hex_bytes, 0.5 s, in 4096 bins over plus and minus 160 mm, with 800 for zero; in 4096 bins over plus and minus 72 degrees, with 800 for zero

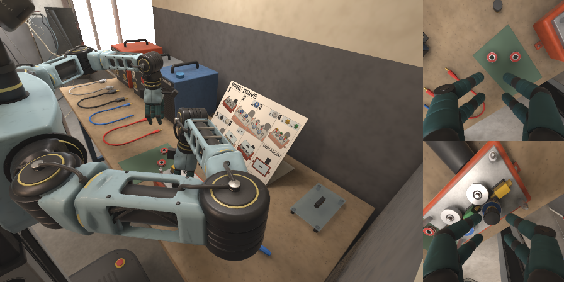R -62 504 473, -13 99 -3, 4 -3 -100, 36, tips 19 -26 131, 19 27 131, -19 25 131, -19 -26 131. L -197 454 767, 0 100 0, 1 0 -100, 28, tips 19 22 131, 19 -22 131, -19 -21 131, -19 22 131. Base. Camera 1456, 3 58 81, 100 -6 0

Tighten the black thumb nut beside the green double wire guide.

8408997F976381D365ADA800800800800800800800800800800800800800800800800800800BF7800800800800800800800800800800800800800800800
